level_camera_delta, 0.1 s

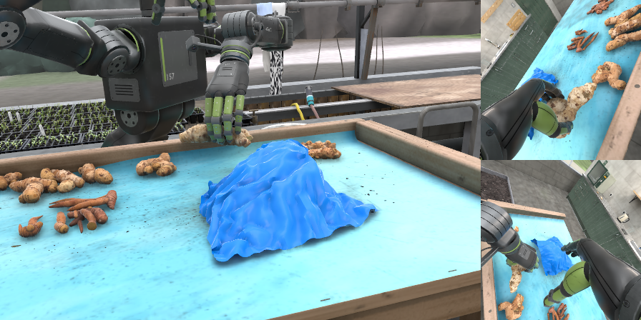R -100 -17 773, 0 100 0, 87 0 -49, 96, tips 15 -12 123, 21 106 124, 4 106 125, -13 107 122, -28 104 102. L -45 202 819, 1 100 -1, 29 1 96, 53, tips 16 -15 124, 22 -77 125, 4 -89 125, -13 -88 121, -28 -79 109. Camera 1181, -1 31 95, 100 5 0

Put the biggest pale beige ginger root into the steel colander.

R500500500500500500500 L500466499500500500485t501471493i499515497m500510498r501506500l500500500
